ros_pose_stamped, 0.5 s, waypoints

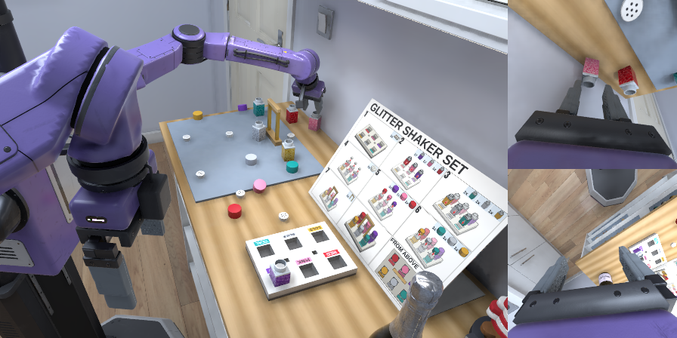R 334 -261 323, 0 0 -100, 0 100 0, 94. L 589 622 92, 22 44 -87, -89 45 0, 40. Base. Camera 490 -527 654, -7 81 -59, 100 9 1
right_pose: {position: {x: 0.3341, y: -0.2606, z: 0.3231}, orientation: {x: 0.000, y: 1.000, z: 0.000, w: 0.000}}
right_gripper: {position: 0.0940}
left_pose: {position: {x: 0.5892, y: 0.6215, z: 0.0924}, orientation: {x: -0.507, y: 0.823, z: 0.134, w: 0.219}}
left_gripper: {position: 0.0403}
base: {forward: 0.0000, left: 0.0000, turn_left: 0.000}

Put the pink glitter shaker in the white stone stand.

right_pose: {position: {x: 0.3344, y: -0.2605, z: 0.3230}, orientation: {x: 0.000, y: 1.000, z: 0.000, w: 0.000}}
left_pose: {position: {x: 0.5965, y: 0.6273, z: 0.0407}, orientation: {x: -0.496, y: 0.830, z: 0.132, w: 0.220}}
